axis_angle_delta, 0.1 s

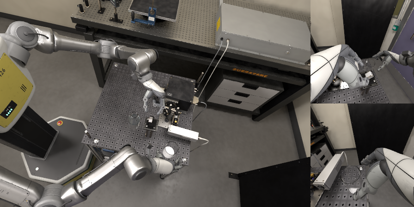R 817 -42 104, 16 62 -77, 97 -26 0, 95, tips 9 -6 134, 25 103 137, 6 108 135, -11 109 131. L 693 111 236, 0 -64 -77, -100 0 0, 25, tips 14 -22 134, 16 -80 135, 6 -47 81, -11 -44 71. Camera 686 -257 961, 1 49 -87, 98 18 12

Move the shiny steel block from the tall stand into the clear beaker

right position: 0.7 2.3 -2.7; rotation: -0.09 -0.90 -0.43 0.1; gripper: 9.5; thumb: 0.0 0.0 0.0; index: 0.1 0.4 -0.2; middle: 0.0 0.0 0.0; ring: 0.0 -0.1 0.0
left position: 0.0 -1.1 -1.4; gripper: 2.5; thumb: 0.0 0.0 0.0; index: -0.1 0.0 0.0; middle: 0.0 0.0 0.0; ring: 0.0 0.0 0.0
